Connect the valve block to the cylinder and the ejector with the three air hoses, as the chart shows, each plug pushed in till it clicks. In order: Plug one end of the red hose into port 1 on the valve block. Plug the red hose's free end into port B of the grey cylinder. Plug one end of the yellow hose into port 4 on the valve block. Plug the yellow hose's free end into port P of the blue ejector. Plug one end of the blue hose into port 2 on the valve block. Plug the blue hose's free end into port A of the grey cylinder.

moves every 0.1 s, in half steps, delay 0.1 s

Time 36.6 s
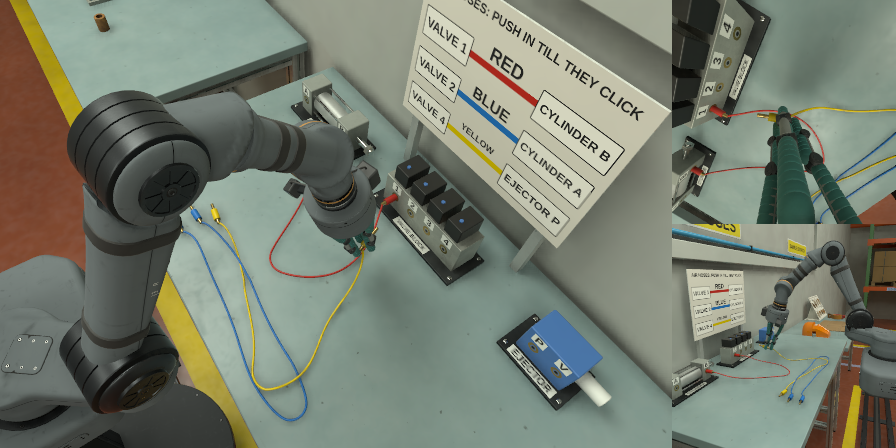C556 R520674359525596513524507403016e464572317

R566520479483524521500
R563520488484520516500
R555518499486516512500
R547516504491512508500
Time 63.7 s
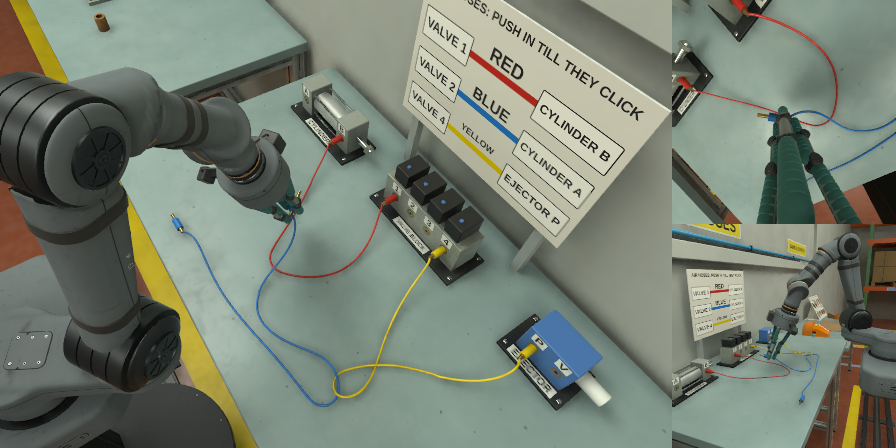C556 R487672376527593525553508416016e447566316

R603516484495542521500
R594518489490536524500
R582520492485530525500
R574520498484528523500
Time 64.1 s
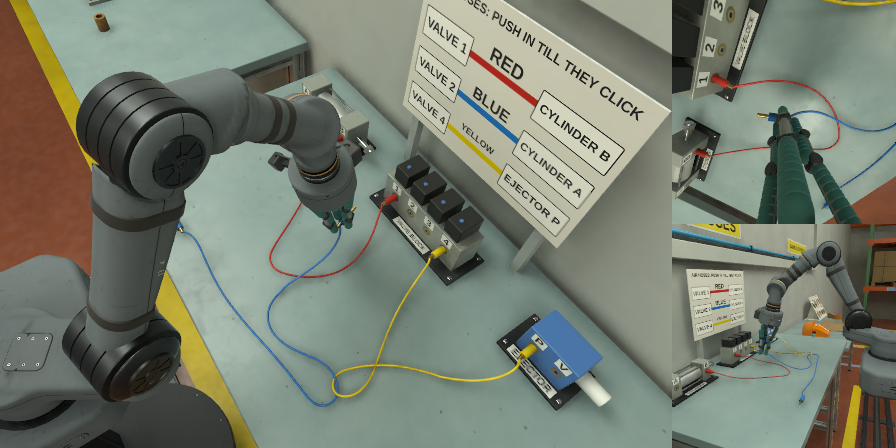C556 R512676372515598512520509402016e468576328

R570518503486524519500
R560516510490518514500
R548514513493514507500
R533510513497510502500
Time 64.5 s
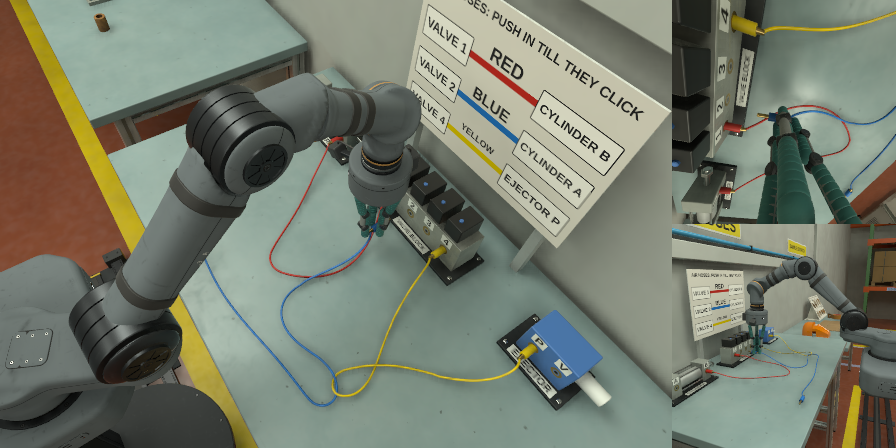C556 R525679373502600502504502400016e480586336

R522506511498506501500
R517502510
R512502511500502500500
R507502507
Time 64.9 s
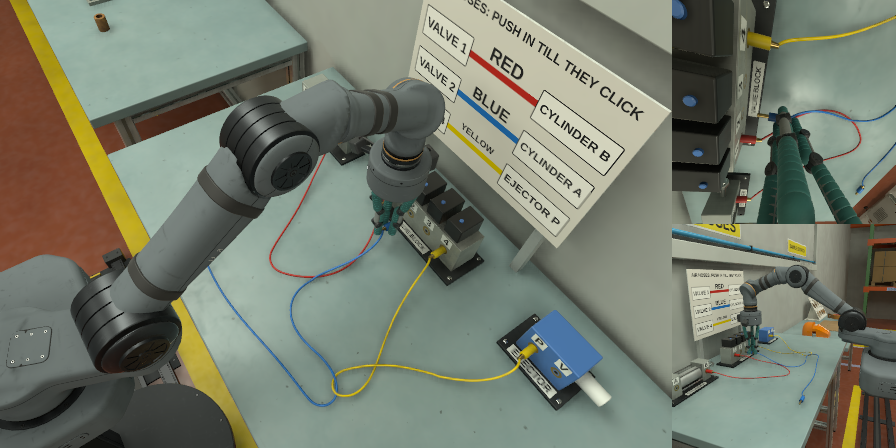C556 R531681375500600500499500400016e485593341

hold
hold
hold
hold
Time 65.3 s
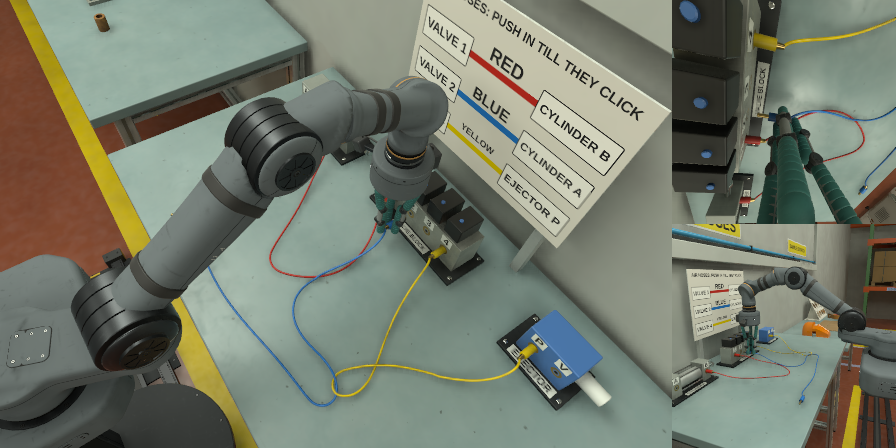C556 R532681376500600500498500400016e486594342

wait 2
R503500505
R508500512
R510502510
R510500508
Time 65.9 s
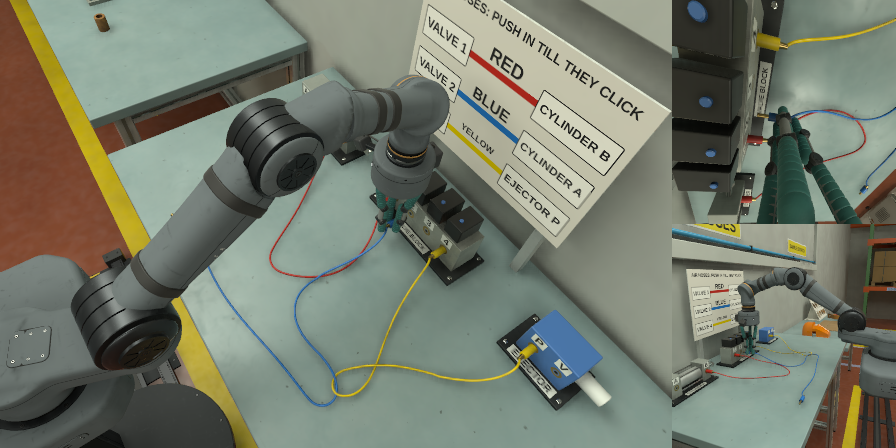C556 R533681378499600500498500400016e486596344

R511500505
R509500506
R508500509
R508500509
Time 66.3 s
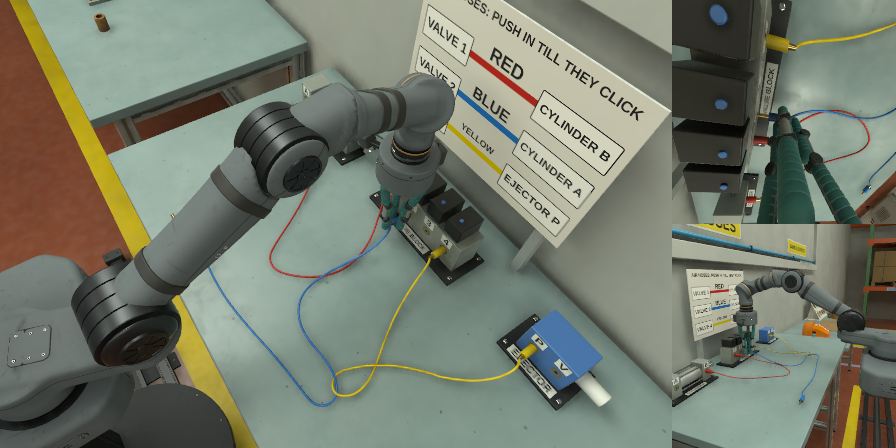C556 R534681379500600500498500400016e488598345

hold
hold
hold
R510500508
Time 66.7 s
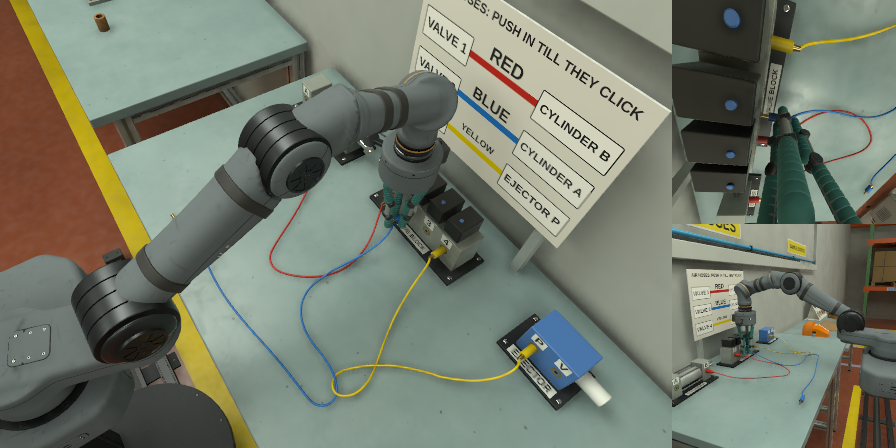C556 R535681379500600500498500400016e488599346

R516500513
R521502517
R519502516
R519502516
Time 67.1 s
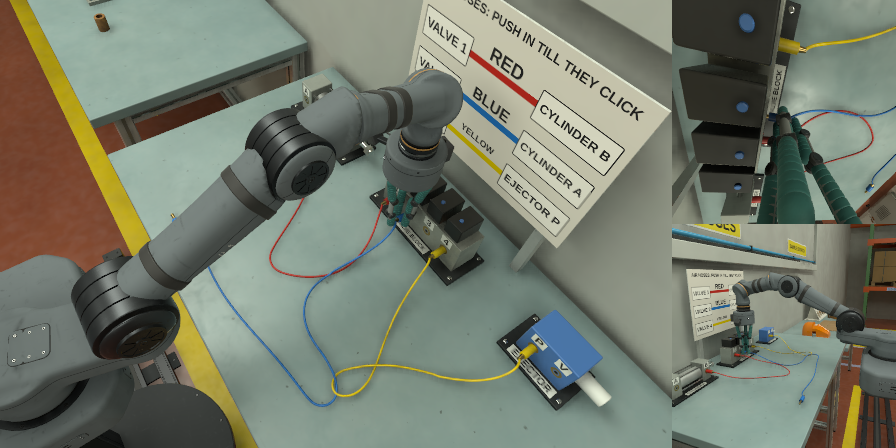C556 R537681381499600500497500400016e491605349

R516502516
hold
hold
R510502510
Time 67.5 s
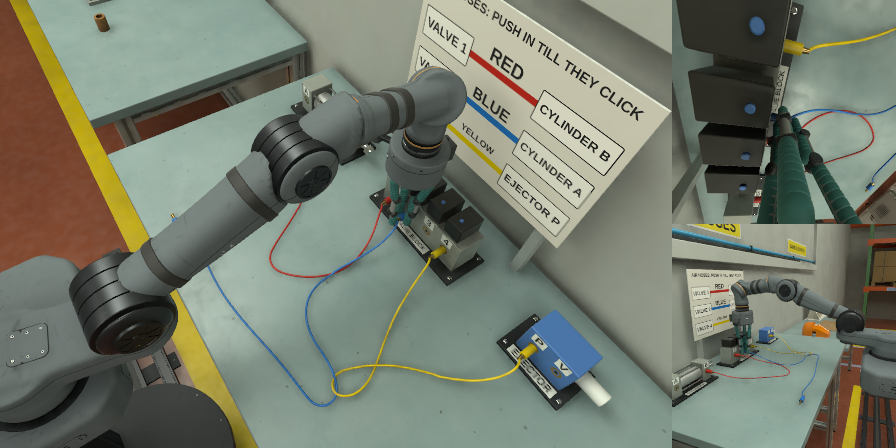C556 R538681381498600499497499400016e491607349

R506502508
R502502506
R498502504
hold
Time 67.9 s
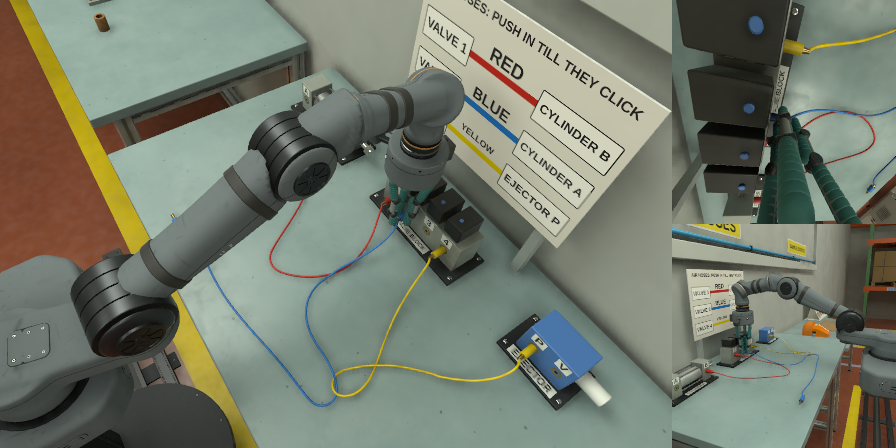C556 R538681381499600500498500400016e490604348

hold
R498500504500500500517
hold
hold
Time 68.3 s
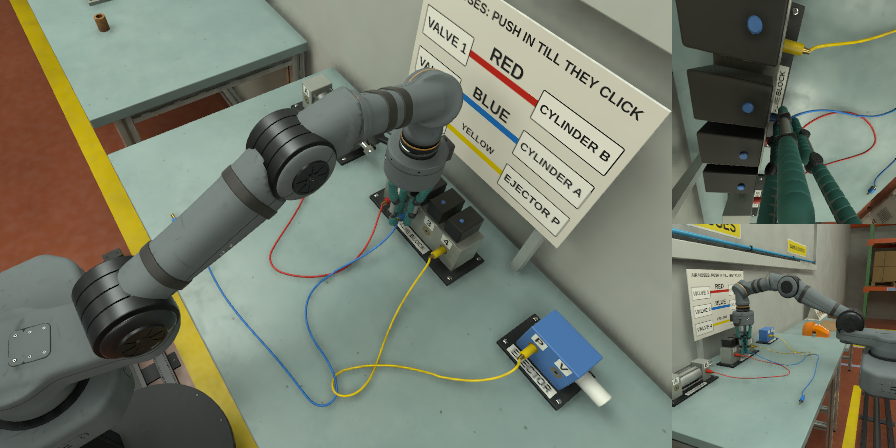C556 R538681381500600500497500400022e490603348

hold
hold
hold
hold
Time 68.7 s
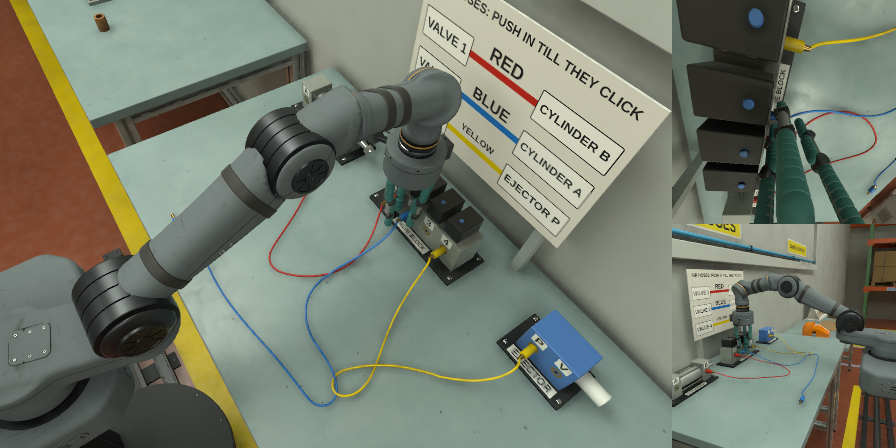C556 R538681381500600500498500400034e490603348

hold
R495488496502498499500
R489476491
R480468485504496495500
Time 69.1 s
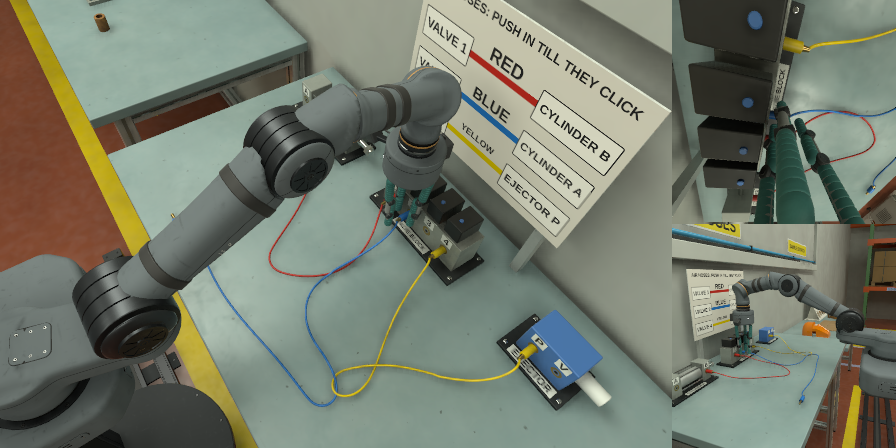C556 R537679381500600501499501400034e489601347

R472470480505490489500
R465472478507486485500
R458476478509484484500
R440482483507476485500
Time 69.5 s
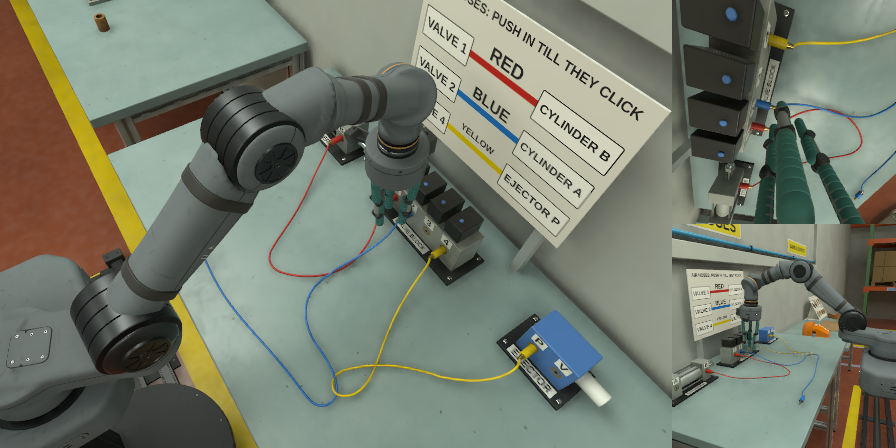C556 R531673377509599505507505400034e481587339

R419486488505468487500
R401490493502462492500e433456452
R390492498498458497500
R387496502496454498500
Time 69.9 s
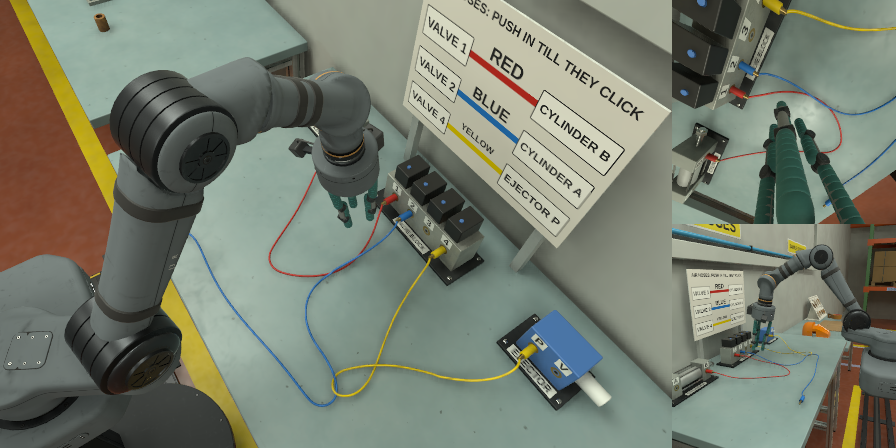C556 R509670375517598513536506407034e462573325

R386498508494454499500
R383500510494454502500
R383502513494456502500
R383502513494456502500
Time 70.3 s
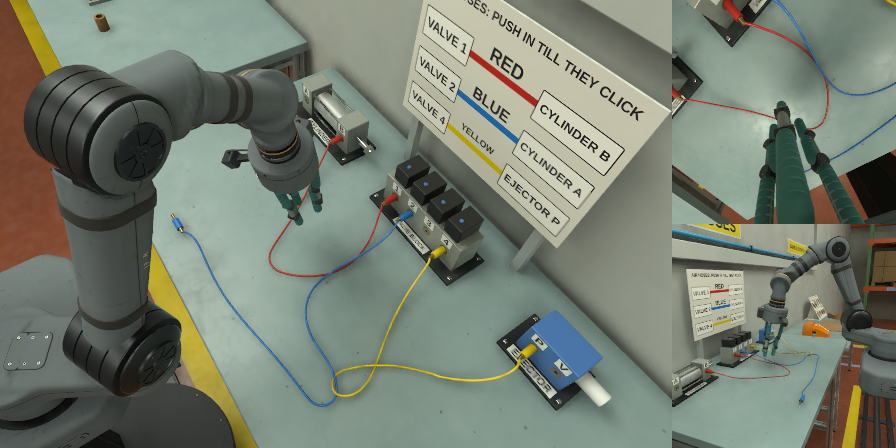C556 R485670377514598515565503424034e450568321

R383502513494454502500
R383506513494454502500
R387510512494454502500
R387512515496454501500
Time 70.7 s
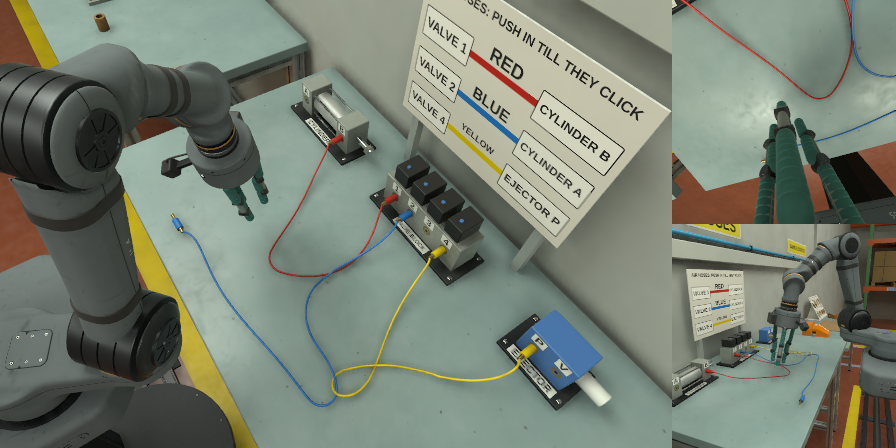C556 R460671380510598516587499450034e442566320

R387514515494456499500
R391516514496458498500
R400518513496462498500
R424516509497470499500
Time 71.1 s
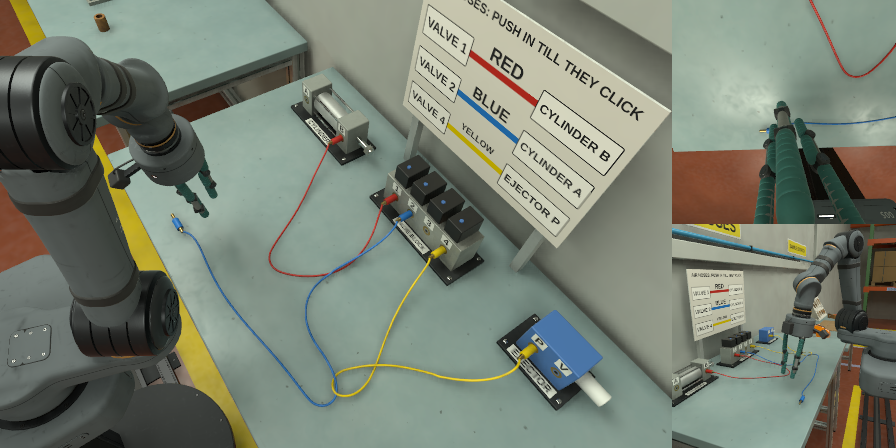C556 R439673382508598516597496476034e438565322

R453512506498480501500
R477506501
hold
hold
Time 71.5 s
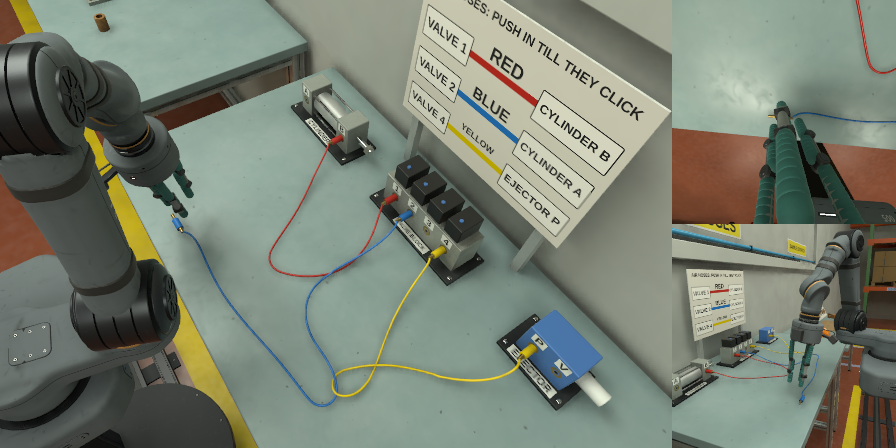C556 R430675383506599516599495488034e434566326

R501500502500500500500
hold
hold
hold
hold
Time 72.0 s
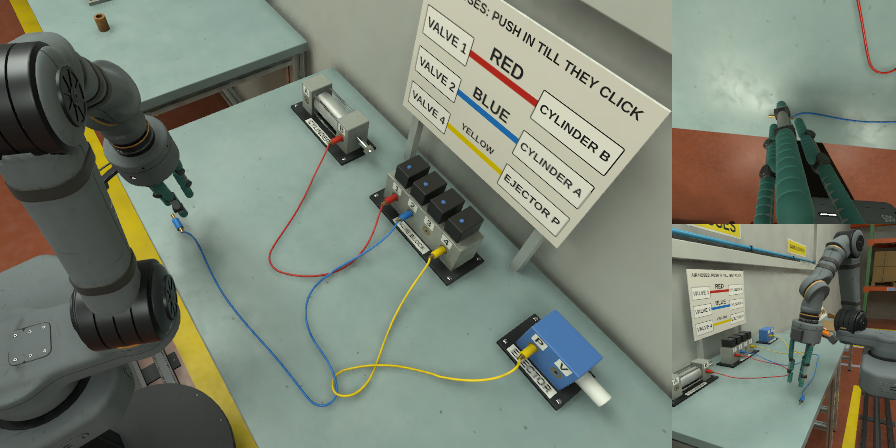C556 R430675383506599516599496488034e434566327

hold
R495508493495504503500
R489518488489508505500
R485532481481512508500
R481544476476516511500
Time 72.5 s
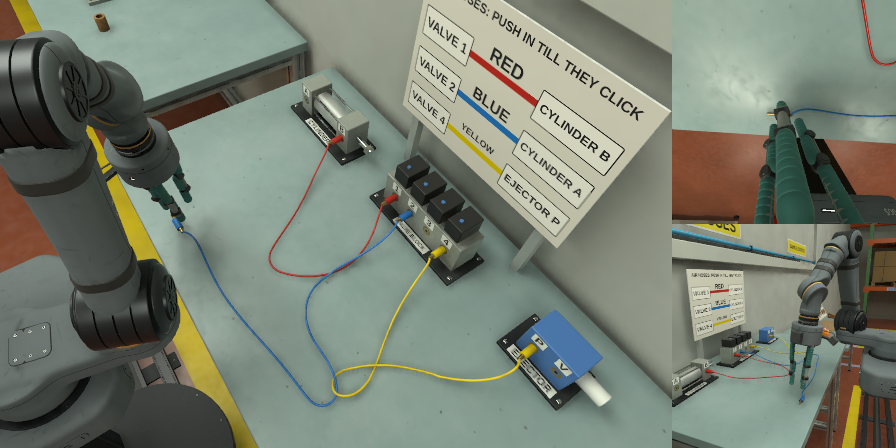C556 R428678382504599510599497484034e434566329

R488548482484512509500
R497544492
R502536496
R502524499500500500500
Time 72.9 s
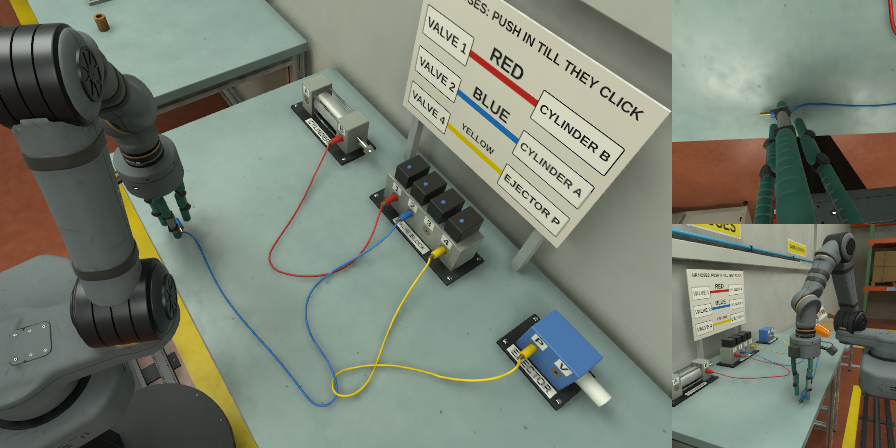C556 R426689378500600500597500478034e432570341

R500512500
hold
hold
R500500500500500500475
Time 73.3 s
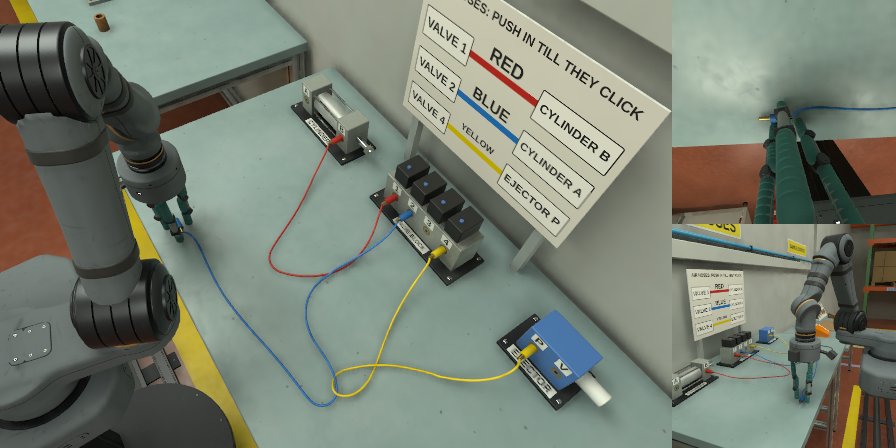C556 R426690379500600500597500478034e432571342

hold
hold
hold
hold
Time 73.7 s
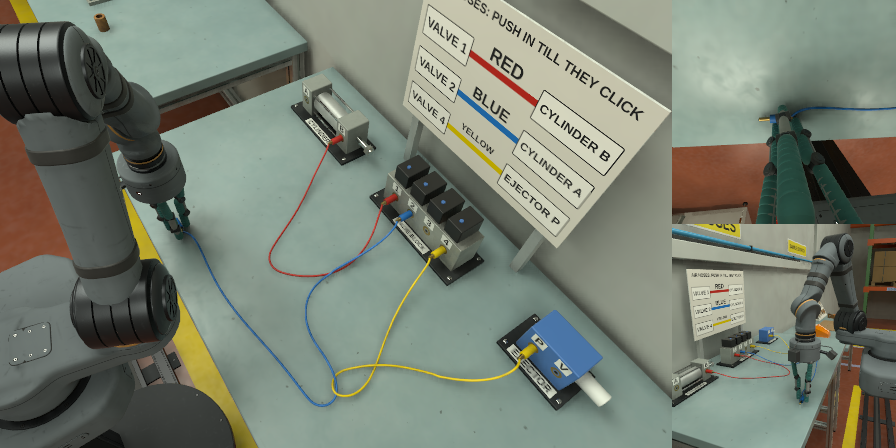C556 R426690379500600500597500478018e432571342

hold
hold
hold
hold
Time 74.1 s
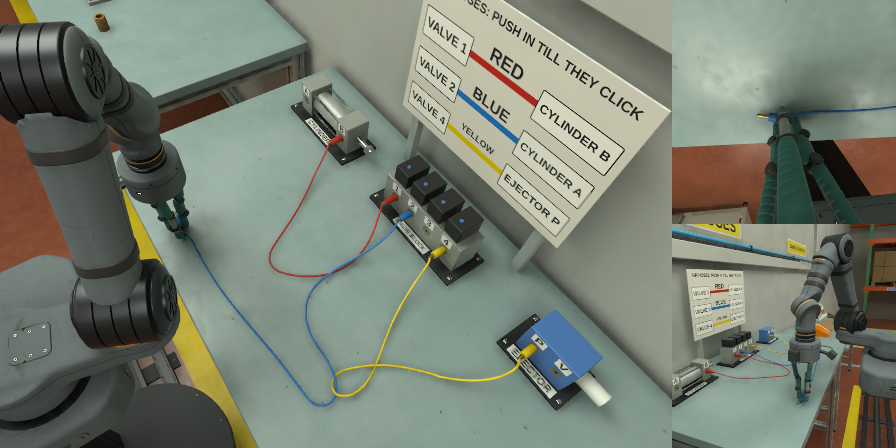C556 R426690379500600500597500478016e432571342

hold
R500492500
R502484499
R502472499
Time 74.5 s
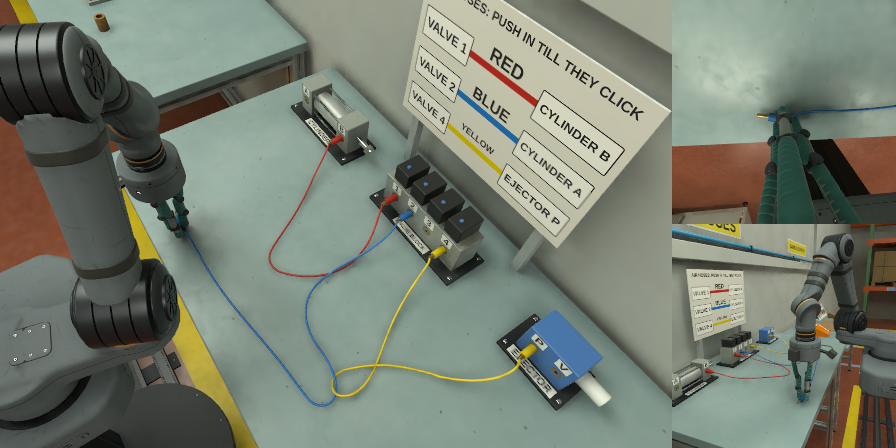C556 R427689378500600500597500478016e432570341

R500462500
R500466500
R500480500500500500500
R501492502
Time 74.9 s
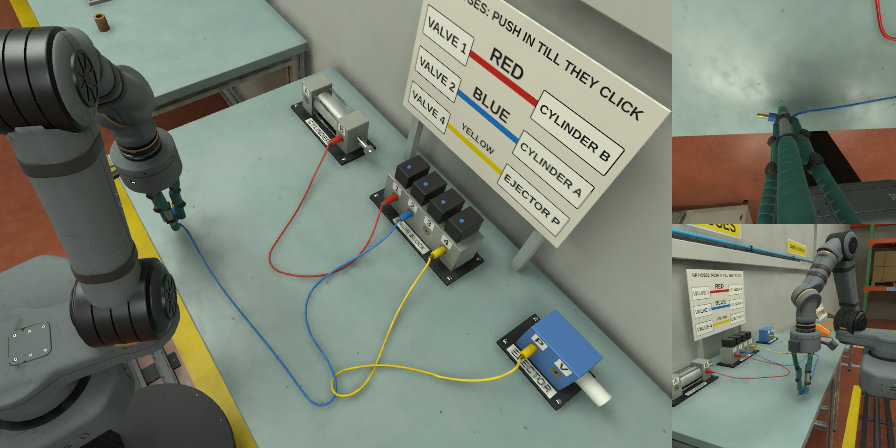C556 R427682378500600500597500478016e433568336

hold
R500500500
hold
R501498502502502499500
R506494513506506498500
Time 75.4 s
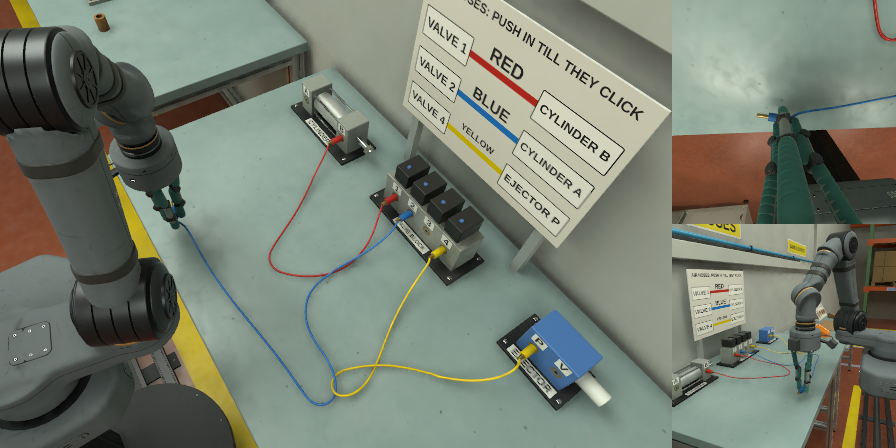C556 R427682378500600500597500477016e433568335

R513486525514512495500
R525476546524524493500
R534470564532534493500
R545470579536540499500
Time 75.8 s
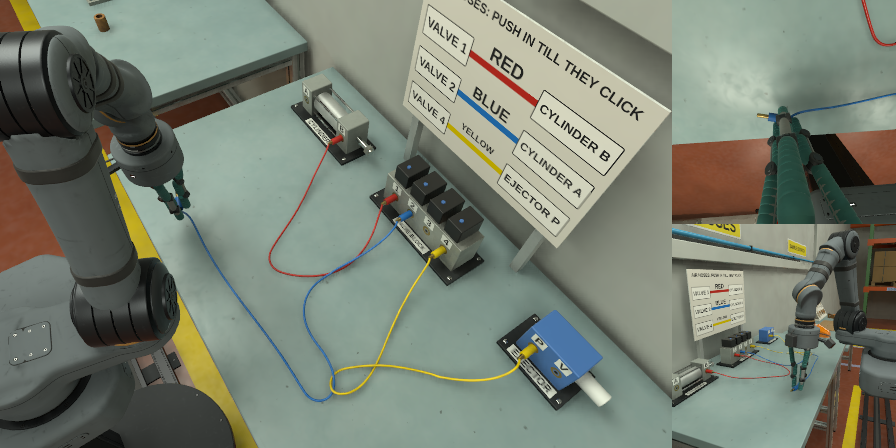C556 R430679384503599510595500468016e434567332

R549474588538544506500
R551478589535544512500
R550482587530542518500
R547490579523538523500
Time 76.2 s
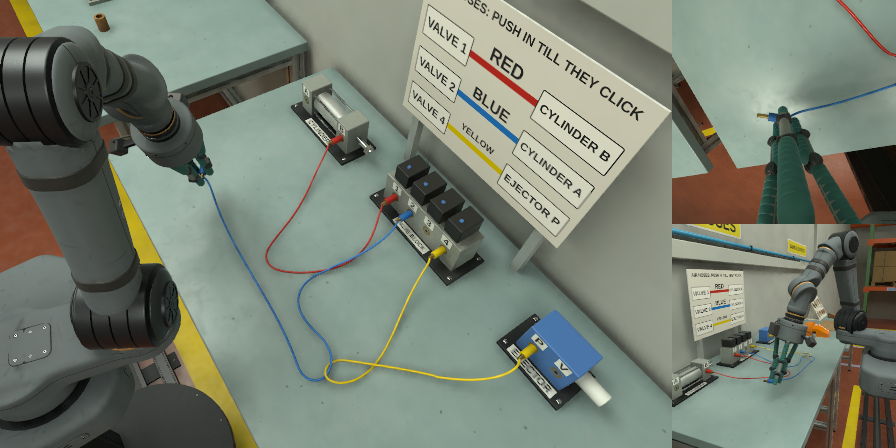C556 R441673404506593535577518439016e438568333

R543496570518532526500
R542498568514530531500
R542500571513528533500
R546504580512530538500
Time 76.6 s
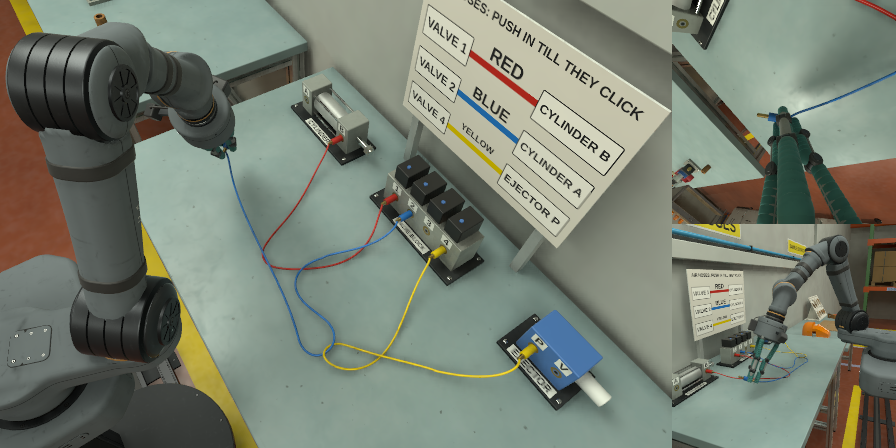C556 R449672418499590544557537426016e443571338

R547510586511530544500
R551516589510530549500
R551520589511528551500
R555524586508524550500
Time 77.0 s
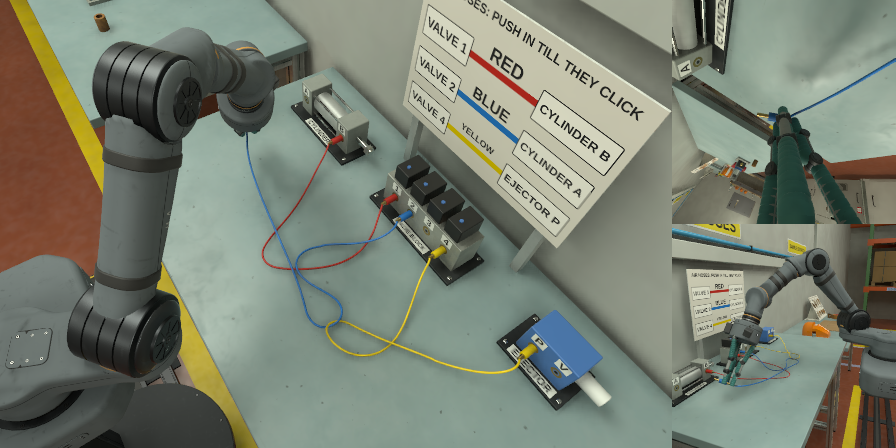C556 R459674435482584550525553419016e455582350

R556526581506522547500
R551524567506518537500
R542518551504512524500
R531510534502508513500
